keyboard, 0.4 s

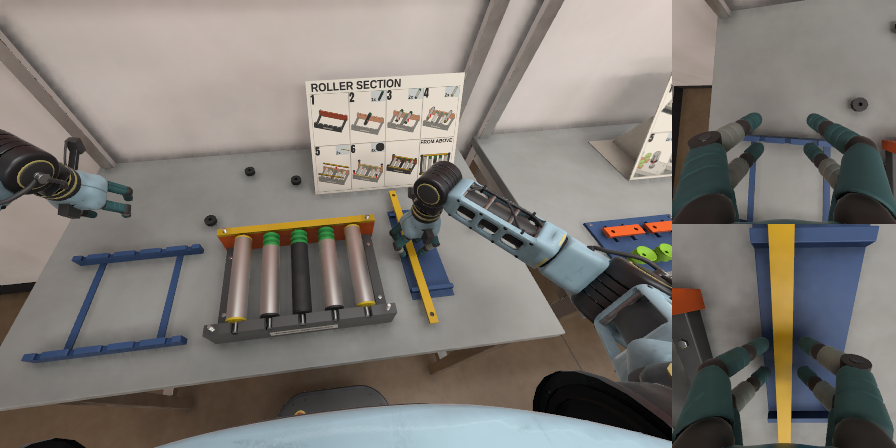R 188 586 352, 0 100 0, 99 0 12, 30, tips 19 -23 131, 19 23 131, -19 23 131, -19 -23 131. L -477 441 363, -22 89 40, 97 17 15, 46, tips 18 31 131, 19 -31 131, -19 -31 131, -19 31 131. Base. Camera 613, 0 81 58, 100 0 0

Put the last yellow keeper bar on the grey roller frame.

R> l1 x13 thumb 0 7 0 index 0 -8 0 middle 0 -8 0 ring 0 8 0
